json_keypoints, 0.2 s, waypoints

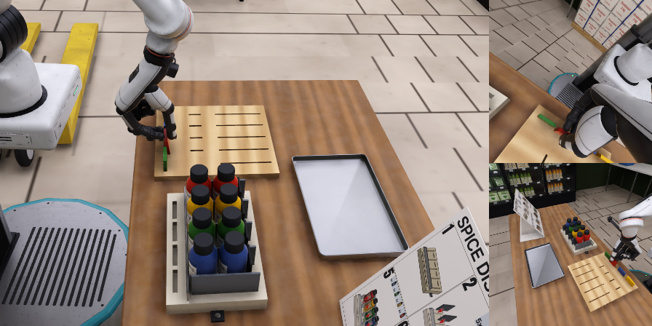R 435 -106 898, 35 3 -94, -93 -10 -35, 3, tips 21 38 178, 28 61 167, 7 62 164, -14 57 94, -30 55 85. Base. Camera 586 -1061 1644, 4 76 -65, 100 -1 6
{"arm": {"points": [392.7, -109.9, 1010.5, 445.1, -104.7, 902.1, 424.1, -106.9, 894.1], "thumb": [21.2, 37.6, 177.9], "index": [28.3, 60.8, 167.1], "middle": [7.2, 62.2, 163.7], "ring": [-14.0, 56.9, 93.8], "little": [-30.4, 55.1, 84.8]}, "base": [0.0, 0.0, 0.000]}

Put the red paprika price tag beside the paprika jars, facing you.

{"arm": {"points": [398.2, -109.2, 1010.0, 449.0, -104.1, 900.9, 430.2, -106.0, 894.0], "thumb": [21.4, 43.0, 175.9], "index": [28.4, 60.8, 167.4], "middle": [7.3, 63.0, 164.5], "ring": [-14.1, 56.8, 93.0], "little": [-30.0, 56.0, 83.9]}, "base": [-0.1, 0.6, 0.000]}
